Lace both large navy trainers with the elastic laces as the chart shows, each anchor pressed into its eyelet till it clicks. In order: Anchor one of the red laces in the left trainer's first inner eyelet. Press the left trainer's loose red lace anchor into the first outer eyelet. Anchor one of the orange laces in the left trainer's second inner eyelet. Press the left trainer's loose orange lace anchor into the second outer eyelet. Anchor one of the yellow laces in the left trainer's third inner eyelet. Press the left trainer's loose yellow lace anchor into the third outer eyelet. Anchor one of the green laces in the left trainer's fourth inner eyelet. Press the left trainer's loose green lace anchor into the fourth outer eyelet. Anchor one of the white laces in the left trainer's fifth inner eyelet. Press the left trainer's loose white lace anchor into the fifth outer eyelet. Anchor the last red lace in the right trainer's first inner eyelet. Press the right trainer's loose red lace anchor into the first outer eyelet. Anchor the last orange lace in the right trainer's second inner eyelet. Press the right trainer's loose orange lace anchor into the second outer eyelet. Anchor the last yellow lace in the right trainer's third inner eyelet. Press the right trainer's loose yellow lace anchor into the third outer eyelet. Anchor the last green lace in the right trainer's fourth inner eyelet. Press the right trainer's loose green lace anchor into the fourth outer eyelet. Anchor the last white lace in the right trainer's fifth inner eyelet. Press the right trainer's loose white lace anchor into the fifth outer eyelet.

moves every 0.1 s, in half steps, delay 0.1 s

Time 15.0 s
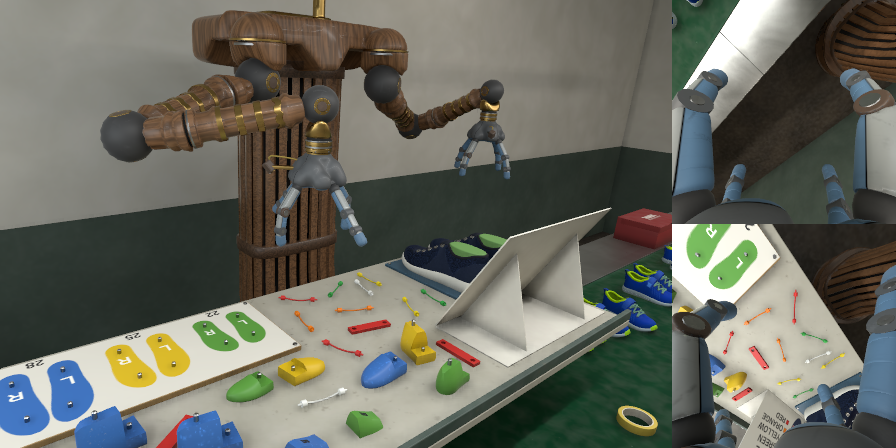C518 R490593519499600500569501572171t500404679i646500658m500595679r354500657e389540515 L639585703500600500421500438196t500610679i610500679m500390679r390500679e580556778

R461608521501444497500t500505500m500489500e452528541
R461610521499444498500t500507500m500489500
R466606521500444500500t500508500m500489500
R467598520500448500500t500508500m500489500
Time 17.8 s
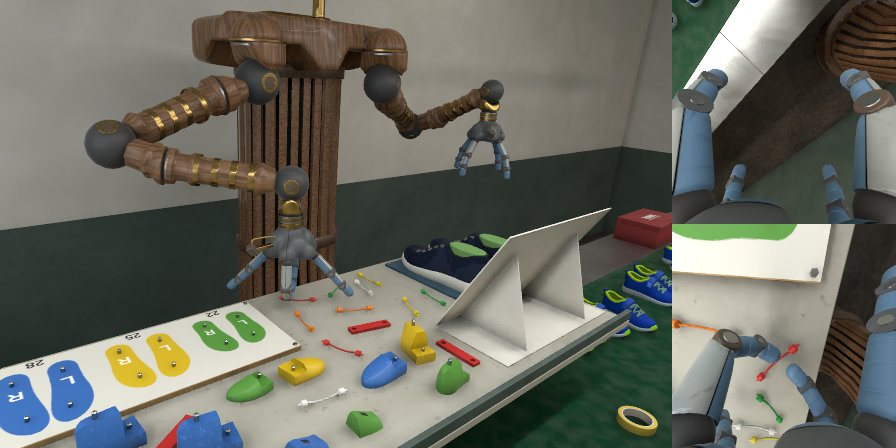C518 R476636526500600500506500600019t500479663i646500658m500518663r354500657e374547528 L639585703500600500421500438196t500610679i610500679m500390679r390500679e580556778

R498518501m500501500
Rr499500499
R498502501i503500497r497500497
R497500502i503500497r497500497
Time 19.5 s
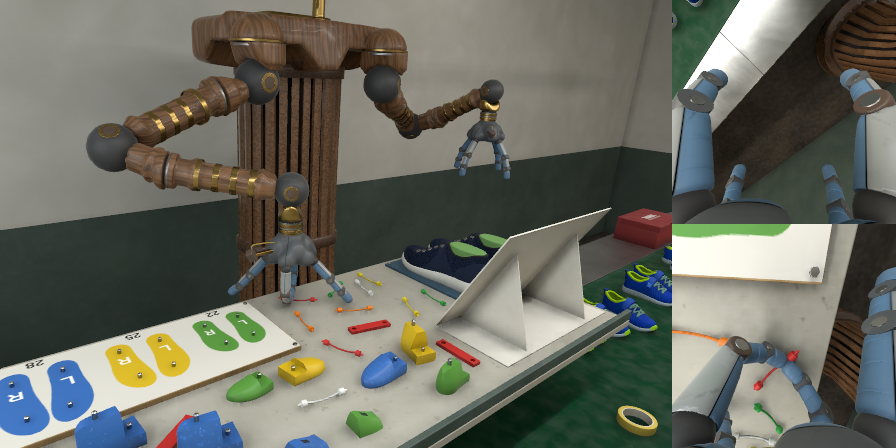C518 R476640527499600500507500600000t500492663i643500661m500509663r354500657e374549529 L639585703500600500421500438196t500610679i610500679m500390679r390500679e580556778

Ri495500504r508500506
Ri494500505r508500506
Ri494500505r508500506
Ri495500504r508500506
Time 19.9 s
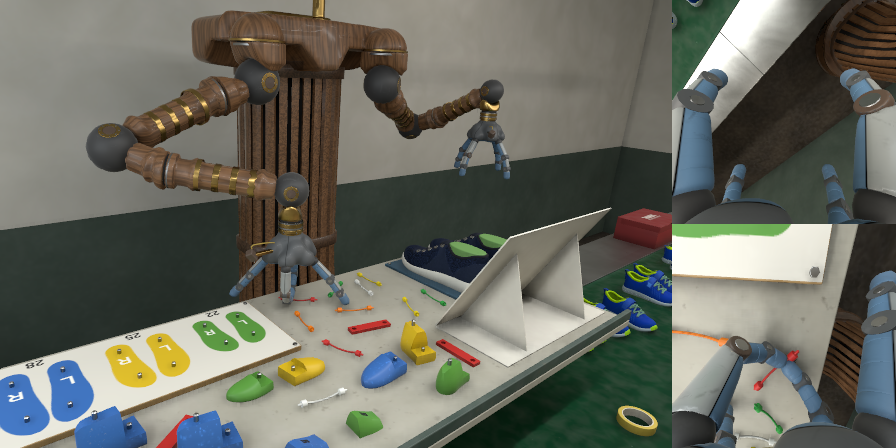C518 R476640527499600500507500600000t500492663i638500665m500509663r362500664e374549529 L639585703500600500421500438196t500610679i610500679m500390679r390500679e580556778

Rr508500505
Rr508500505
Rr508500505
Rr508500505
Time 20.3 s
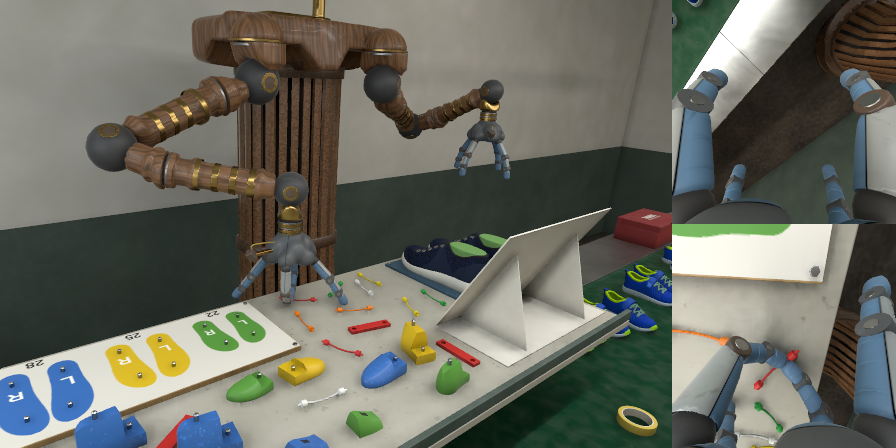C518 R476639527500600499507501600000t500492663i633500668m500509663r366500667e374549529 L639585703500600500421500438196t500610679i610500679m500390679r390500679e580556778

R498494501t500503498m500495497r508500505
R498484501i501500499m500496497
R500470500
R503458501i502500498r501500501
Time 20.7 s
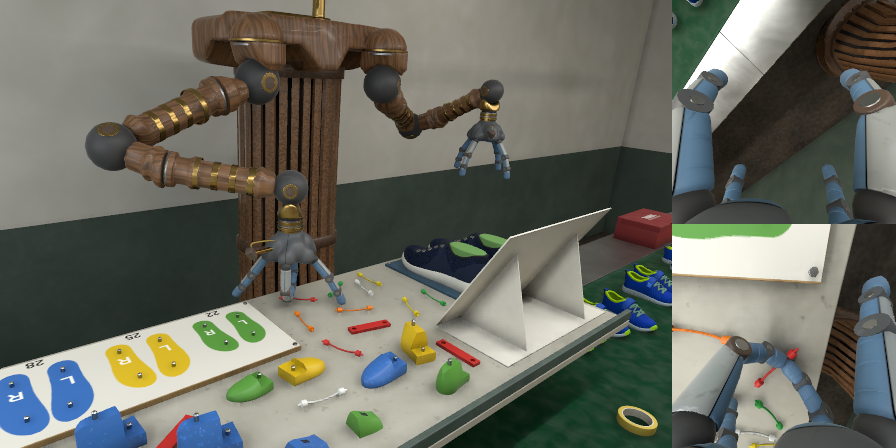C518 R476638527500600500507500600000t500492663i633500669m500509663r372500671e374548529 L639585703500600500421500438196t500610679i610500679m500390679r390500679e580556778

R507458500t500502498i505500497r499500499
R507462500r498500499
R505476501i506500495r497500498
Ri502500498r497500498
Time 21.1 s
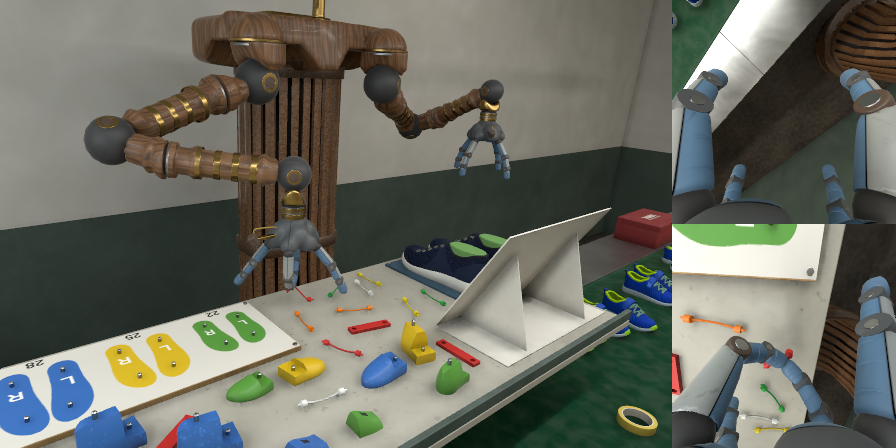C518 R478629527499600499507501600000t500492663i633500668m500509663r373500671e375544526 L639585703500600500421500438196t500610679i610500679m500390679r390500679e580556778

R498500501i498500501r497500499
Ri496500503r498500499
hold
hold
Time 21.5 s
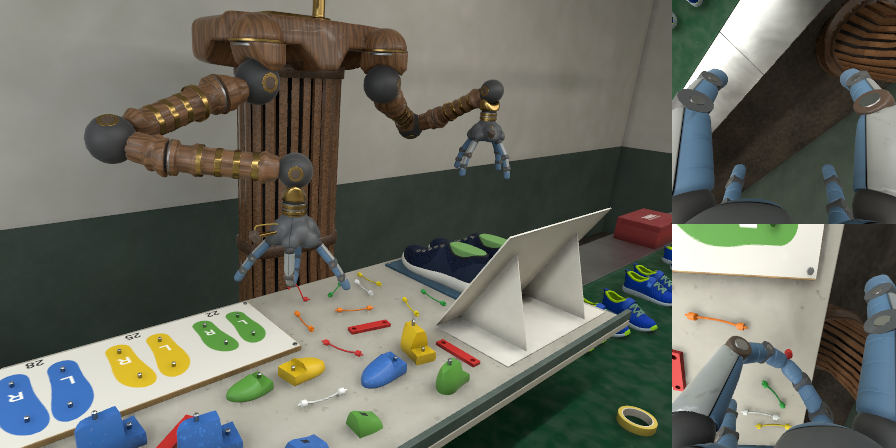C518 R478628526499600500507501600000t500492663i634500667m500509663r369500669e375544526 L639585703500600500421500438196t500610679i610500679m500390679r390500679e580556778

hold
hold
R501488502i500500499
R508474502499502498500
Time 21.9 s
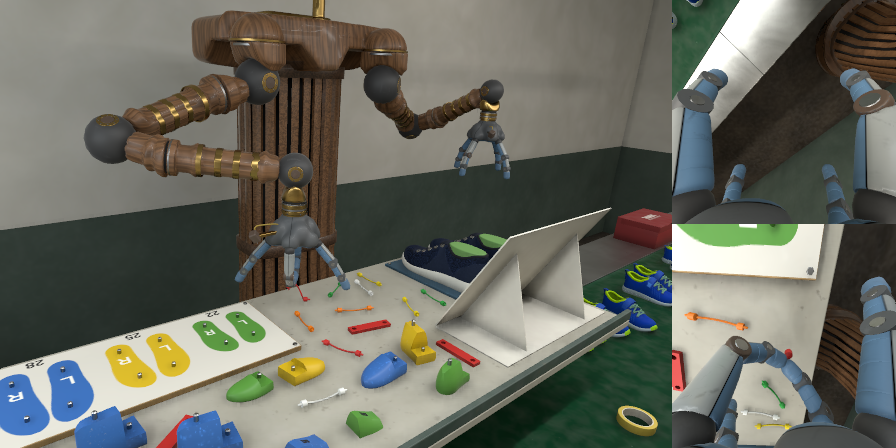C518 R478628526499600500507501600000t500492663i632500669m500509663r369500669e375544526 L639585703500600500421500438196t500610679i610500679m500390679r390500679e580556778

R526462512496512498500
R546454526495524499500
R570460542490538499500
R586468553485548498500i500500501
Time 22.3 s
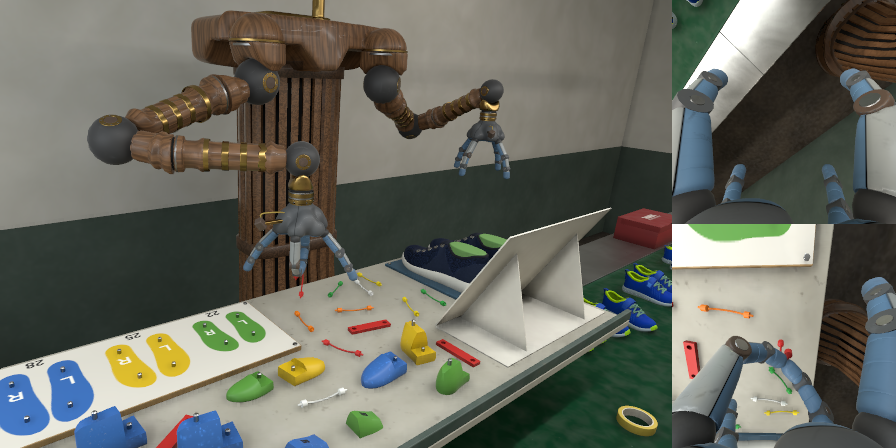C518 R484621529500600497516503599000t500492663i632500668m500509663r369500669e380544522 L639584703500600500421500438196t500610679i610500679m500390679r390500679e580556778

R589474558485552498500
R586476558485552498500
R581478556485548498500e652562474
R574478553486544497500
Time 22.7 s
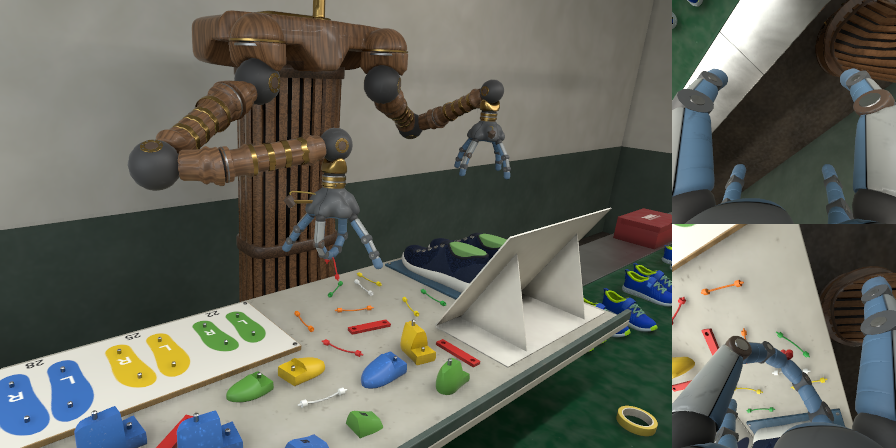C518 R503614540499599486552512584000t500492663i632500669m500509663r369500669e407557512 L639585702500600500421500438196t500610679i610500679m500390679r390500679e581556778

R570480551487544494500i500500499e643538493
R572480550486544492500e647494481
R574480549485542490500e652456474
R575480551484542489500e654436477
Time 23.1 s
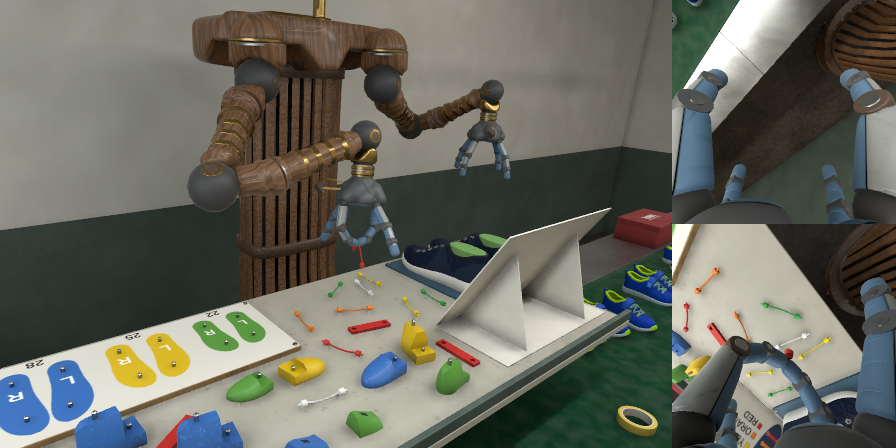C518 R520610551496597477578517560000t500492663i631500669m500509663r369500669e439563509 L639585703500600500421500438196t500610679i610500679m500390679r390500679e580556778

R576480552486544488500e656428492
R578476551486546488500i500500501e653428506
R580476552485546486500e651430521
R583478553485546486500e647430535
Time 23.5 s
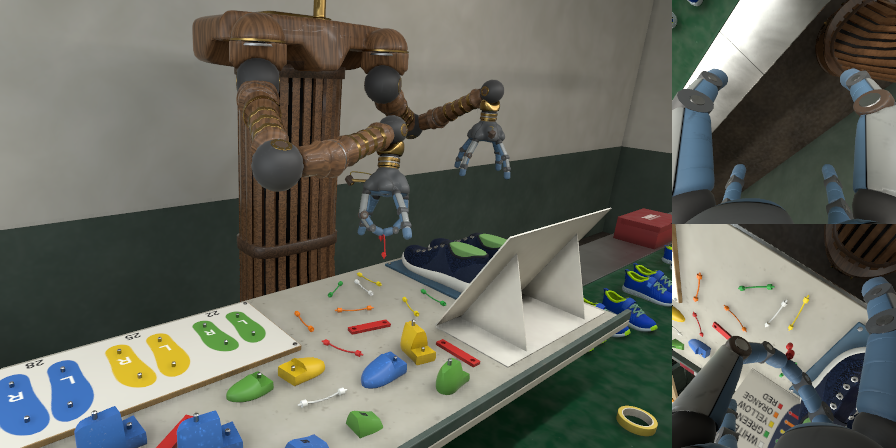C518 R537605562494594466595516528000t500492663i632500668m500509663r369500669e474549507 L639585703500600500421500438196t500610679i610500679m500390679r390500679e580556778

R584486547487538487500e632422542
R583498537492528491500e610410539
R568512524496516493500i501500499e581416533
R550526514500508496500e556430527
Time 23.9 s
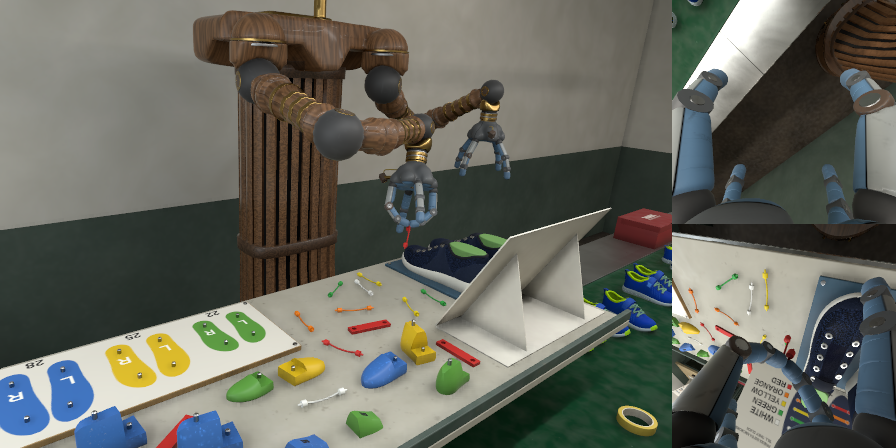C518 R556603572490591459600510498000t500492663i632500669m500509663r369500669e504532515 L639585703500600500421500438196t500610679i610500679m500390679r390500679e580556778

R532536511502502496500i500500499e538448521
R519540512i499500500e530464519
R514534515e529472520
R513528518e527484521
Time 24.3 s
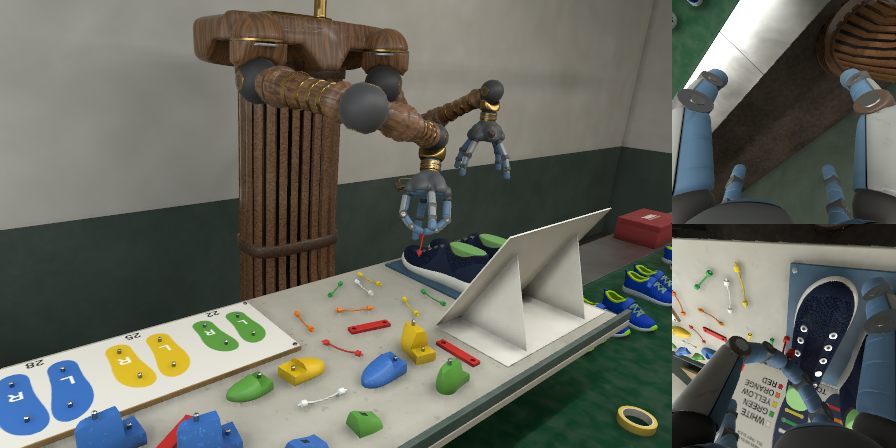C518 R565610575490590458600508494000t500492663i631500668m500509663r369500669e514520521 L639585703500600500421500438196t500610679i610500679m500390679r390500679e580556778

R514520524e524502521
R515510526e526506524
R517504527
R517502525
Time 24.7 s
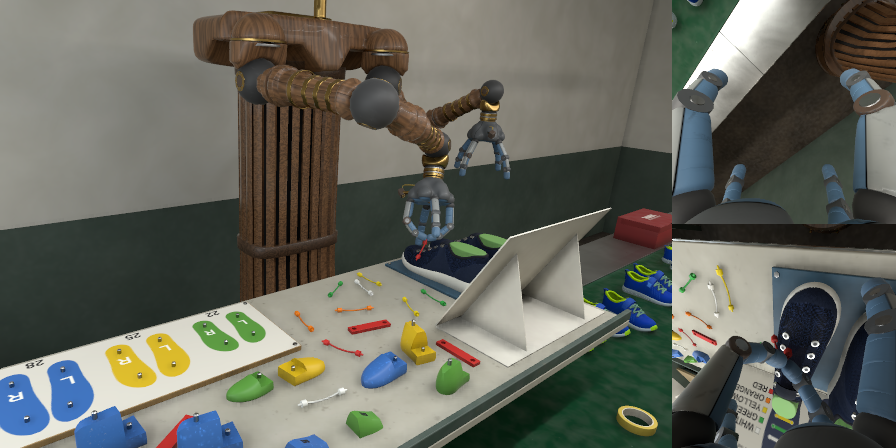C518 R569615580491591459600508495000t500492663i631500668m500509663r369500669e520518527 L639585703500600500421500438196t500610679i610500679m500390679r390500679e580556778

R514502520
R508502514
hold
R498500501
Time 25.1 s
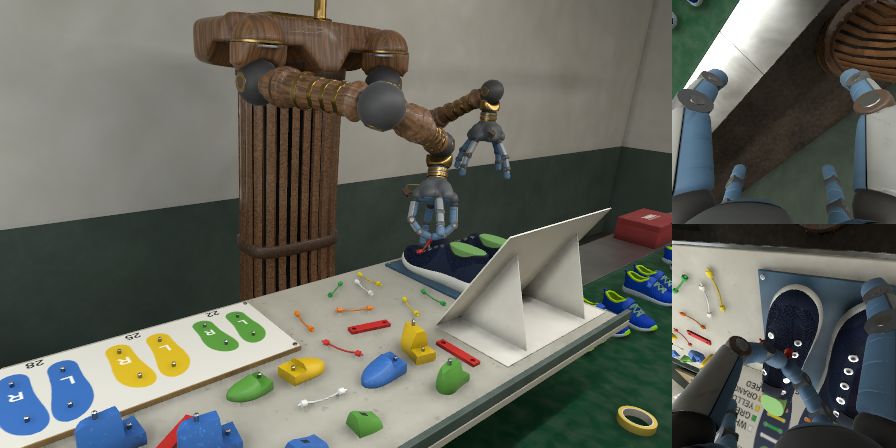C518 R573616584491591459600508495000t500492663i631500668m500509663r369500669e524520530 L639585703500600500421500438196t500610679i610500679m500390679r390500679e581556778

hold
hold
hold
hold
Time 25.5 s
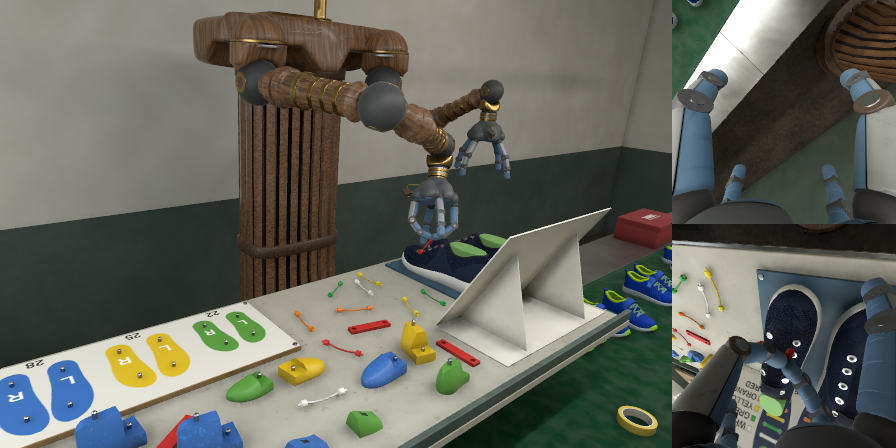C518 R573616584491591459600507495000t500492663i631500668m500509663r369500669e524520530 L639585703500600500421500438196t500610679i610500679m500390679r390500679e581556778

R496498500
R494496501
hold
hold
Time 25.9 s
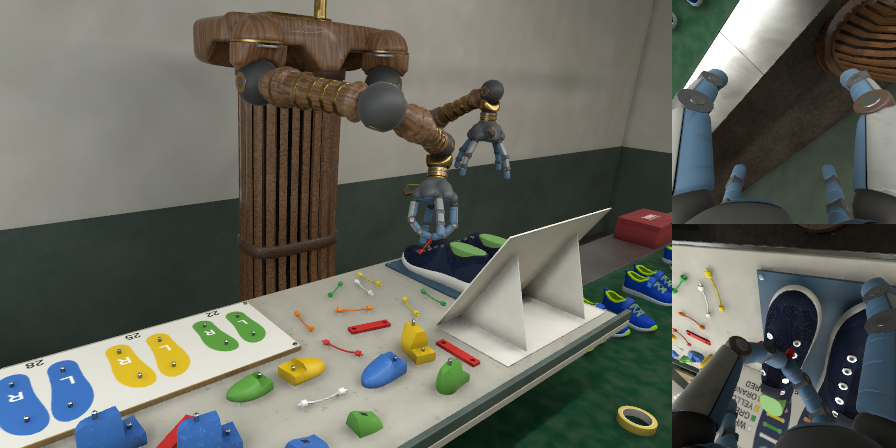C518 R573615584491591459600507495000t500492663i631500668m500509663r369500669e524520530 L639585703500600500421500438196t500610679i610500679m500390679r390500679e581556778

hold
hold
hold
hold
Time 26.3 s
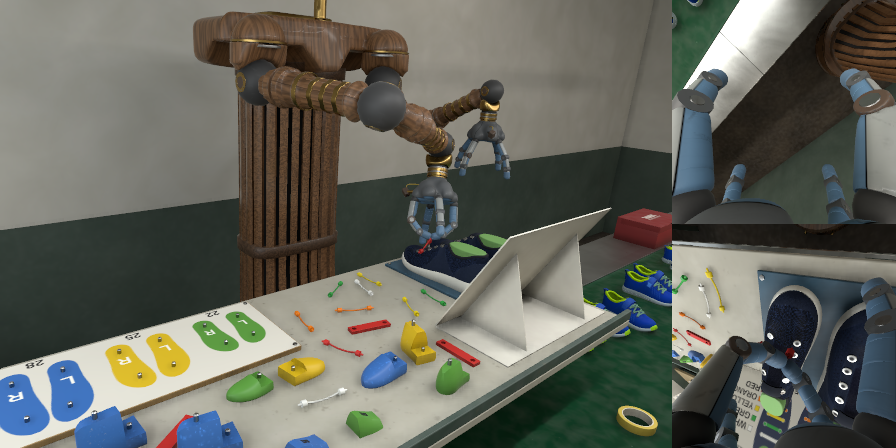C518 R573615584491591459600507495000t500492663i631500668m500509663r369500669e524520530 L639585703500600500421500438196t500610679i610500679m500390679r390500679e581556778

R499504503
R499508505
R499508505
R498504501
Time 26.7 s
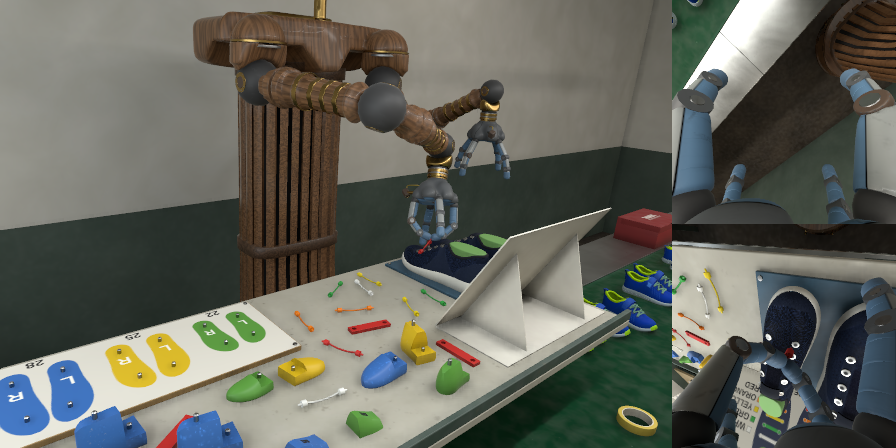C518 R573616585491591459600508495000t500492663i631500668m500509663r369500669e525521531 L639585703500600500421500438196t500610679i610500679m500390679r390500679e581556778

R498502501
R497504502
R498502504
R499500505
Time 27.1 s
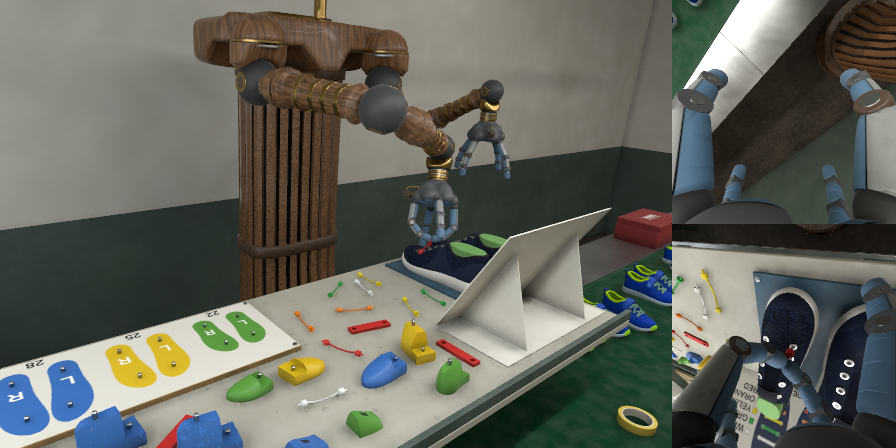C518 R573618585491591459600507495000t500492663i631500668m500509663r369500669e525522531 L639585703500600500421500438196t500610679i610500679m500390679r390500679e581556778

R500500507
R500500507
R499500505
R499500505
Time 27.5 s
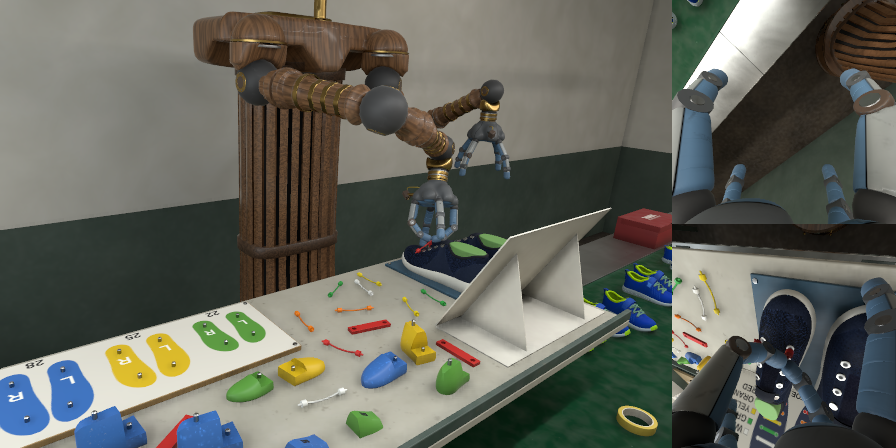C518 R574618586491591459600507495000t500492663i631500668m500509663r369500669e526522532 L639585703500600500421500438196t500610679i610500679m500390679r390500679e581556778

R499500505
R499500505
R497500499
R495498496
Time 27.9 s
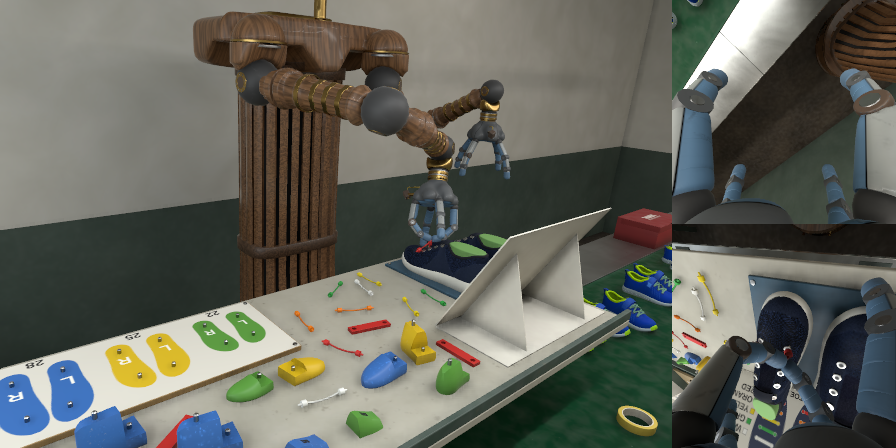C518 R574618587491591459600507495000t500492663i631500668m500509663r369500669e526523533 L639585703500600500421500438196t500610679i610500679m500390679r390500679e581556778

R495498496
R496498498
hold
hold
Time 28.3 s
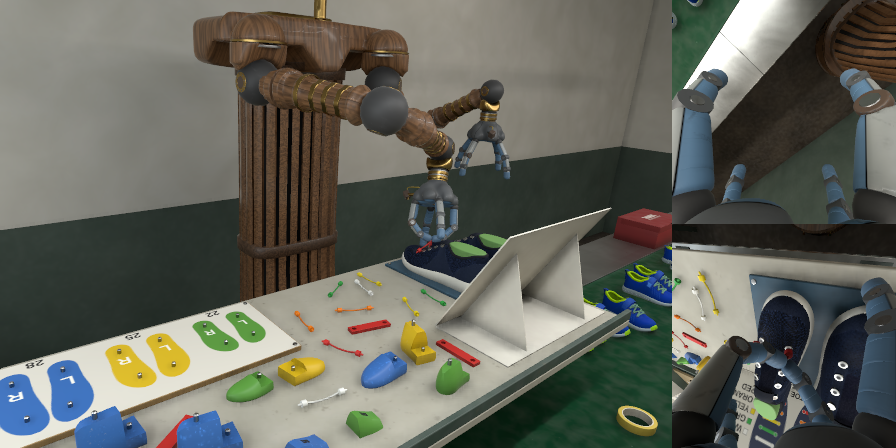C518 R574618587491591459600507495000t500492663i631500668m500509663r369500669e526522532 L639585703500600500421500438196t500610679i610500679m500390679r390500679e581556778

hold
R497502499
R495506499
R493508497m500497498
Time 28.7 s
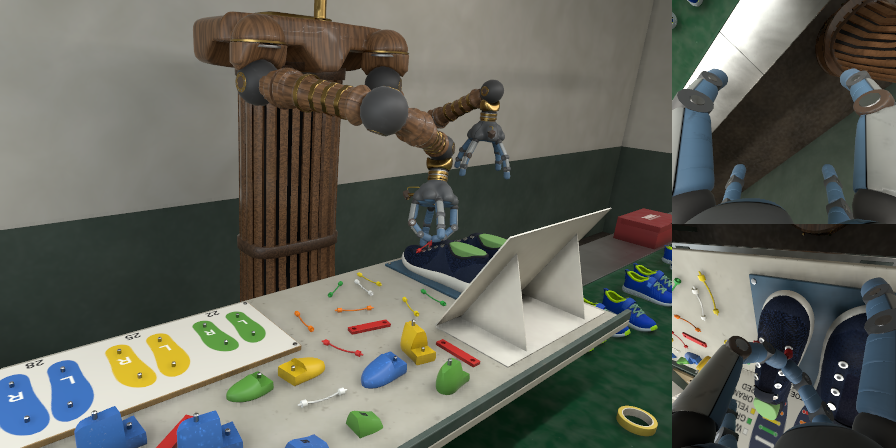C518 R574618587491591459600507495000t500492663i631500668m500509663r369500669e526522532 L639585703500600500421500438196t500610679i610500679m500390679r390500679e581556778

R493510497e502500503
R493512497
R495514499
R493516497
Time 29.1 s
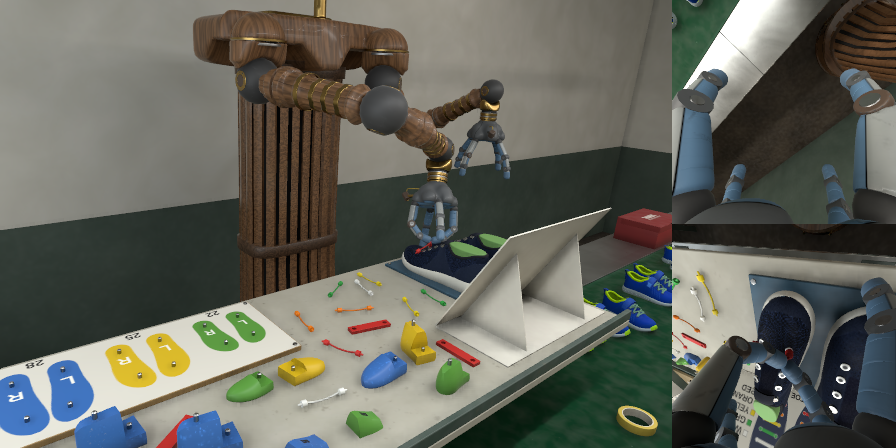C518 R574619586491591459600507495000t500492662i631500668m500509662r369500669e526522532 L639585703500600500421500438196t500610679i610500679m500390679r390500679e580556778

R495514499
hold
R498498501
R497498502
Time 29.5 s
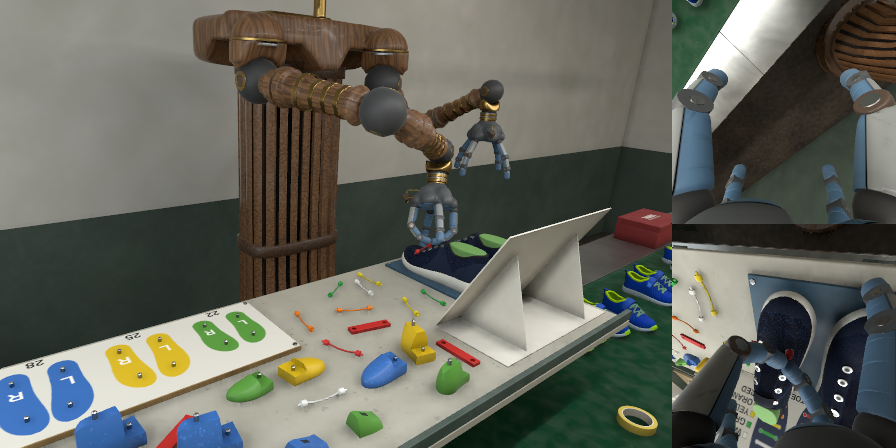C518 R573620586491591459600507495000t500492661i631500668m500509662r369500669e525523532 L639585703500600500421500438196t500610679i610500679m500390679r390500679e580556778

hold
hold
hold
hold
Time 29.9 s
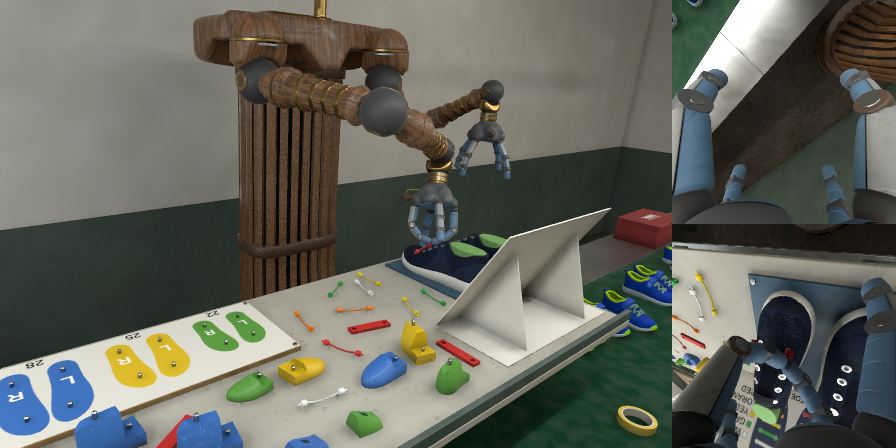C518 R574620586491591459600507495000t500492662i631500668m500509663r369500669e525523532 L639585703500600500421500438196t500610679i610500679m500390679r390500679e580556778

R497502502t500502499i501500500r499500500
Rt500499500i505500497m500499499r495500497
Rt500495500i510500493m500504500r490500492
Rt500492500i513500490m500507500r488500491
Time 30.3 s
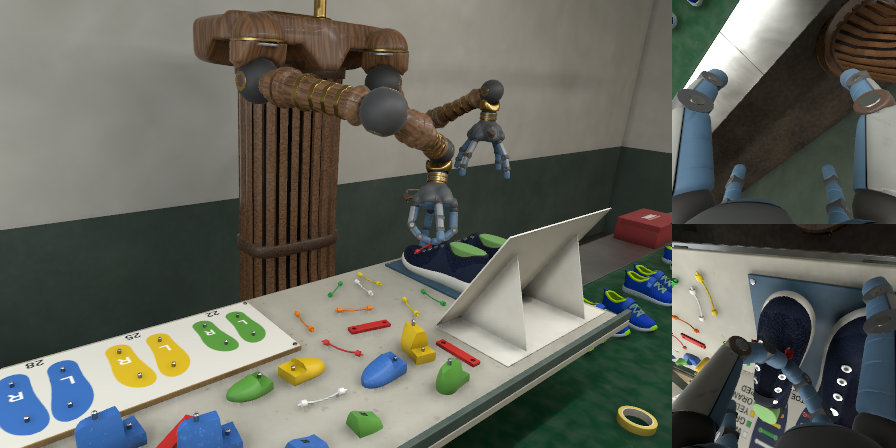C518 R574620586491591459600507495000t500492662i633500668m500509663r367500668e526523532 L639585703500600500421500438196t500610679i610500679m500390679r390500679e580556778

R497500502t500492501m500508501r490500492
Rt500496501r494500495
Rm500502500
R496496500
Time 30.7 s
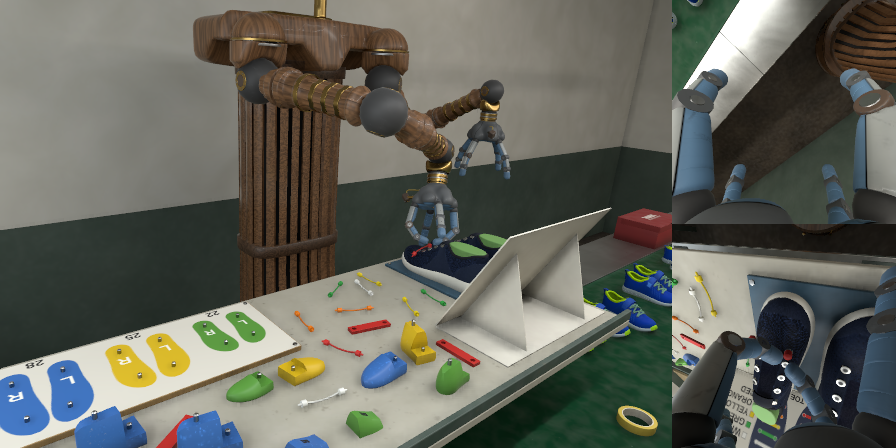C518 R574620586491591459600507495014t500483663i646500658m500516663r354500658e526523532 L639585703500600500421500438196t500610679i610500679m500390679r390500679e580556778

R497490502r498500498
R500480507
R500472512501494502500
R496468512503480505500
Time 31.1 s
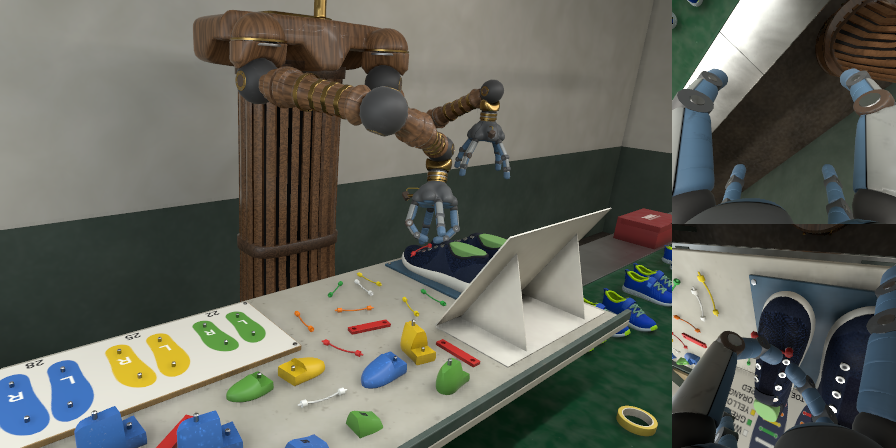C518 R574618587491591459600507495014t500483663i646500658m500516663r357500660e526522532 L639585703500600500421500438196t500610679i610500679m500390679r390500679e580556778

R491468508505466509500
R483472499507448512500e489462486
R477478493509434515500e476460475
R475478489510428517500e468466466
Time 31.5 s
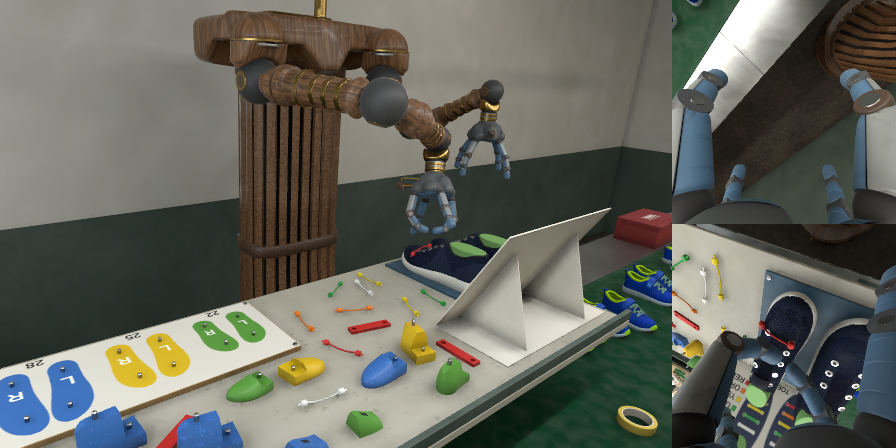C518 R573612588496592461597513521014t500483663i646500658m500516663r356500660e524516530 L639585703500600500421500438196t500610679i610500679m500390679r390500679e580556778

R477480488512428516500e463462466
R477486488511428514500
R479486489508428514500
R478498490506426513500e461478470
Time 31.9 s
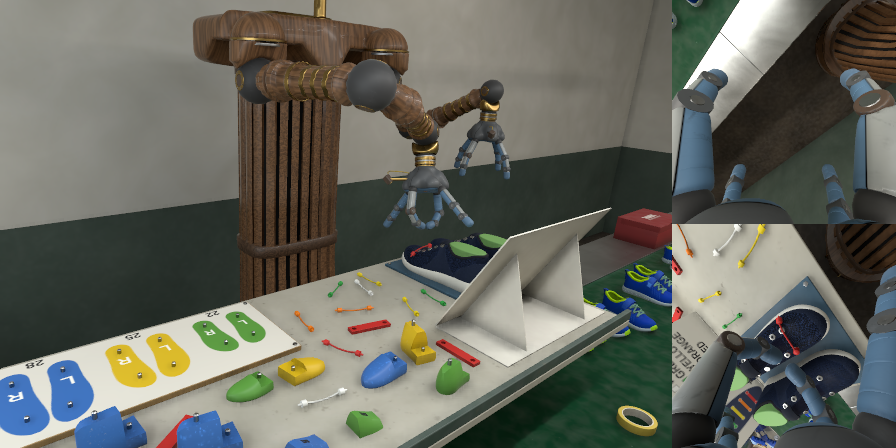C518 R568608586505595468569520570014t500483663i646500658m500516663r356500660e516508523 L639585703500600500421500438196t500610679i610500679m500390679r390500679e580556778

R475506489503426510500e464474475
R475512489501426506500e464476475
R477516488501426506500
R477522488501426506500
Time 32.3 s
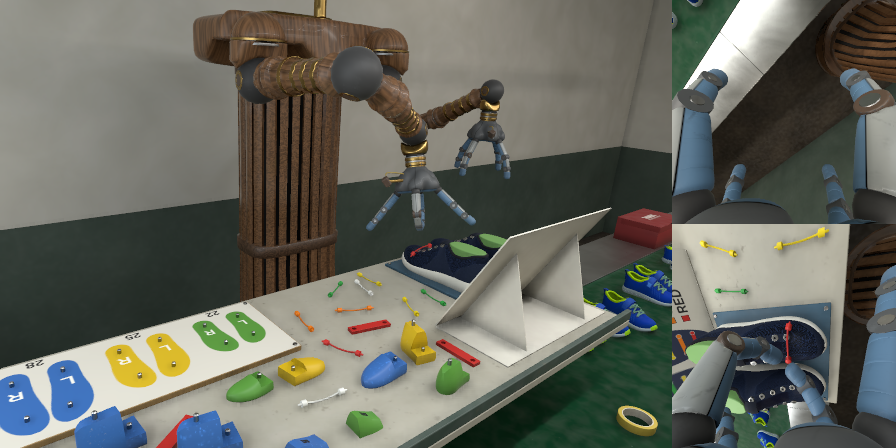C518 R564609584513596476519522596014t500483663i646500658m500516663r356500660e508502517 L639584703500600500421500438196t500610679i610500679m500390679r390500679e580555778

R477522488500430504500e461484477
R478522487501444502500e466484483
R480522491501460502500e477494488
R486520497501478502500e489506493
